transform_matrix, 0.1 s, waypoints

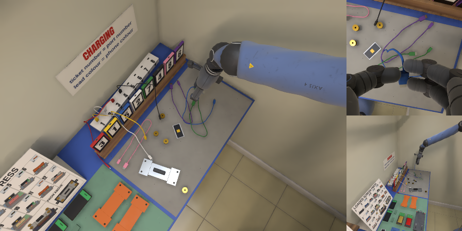R 239 -1012 1054, 15 -12 -98, -62 -78 0, 6, tips 0 -17 158, 15 8 161, -15 15 160. Base. Camera 427 -610 1880, -8 -35 -94, -98 19 1
matrix: 0.770 -0.621 0.147 0.239 -0.611 -0.783 -0.115 -1.012 0.187 -0.001 -0.982 1.054; gripper: 0.006; thumb: 0.000 -0.017 0.158; index: 0.015 0.008 0.161; middle: -0.015 0.015 0.160
base: 0.000 0.000 0.000

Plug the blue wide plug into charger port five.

matrix: 0.745 -0.652 0.142 0.228 -0.641 -0.759 -0.119 -0.992 0.185 -0.002 -0.983 1.070; gripper: 0.000; thumb: 0.000 -0.012 0.156; index: 0.015 0.003 0.158; middle: -0.015 0.013 0.158
base: 0.000 0.000 -0.001
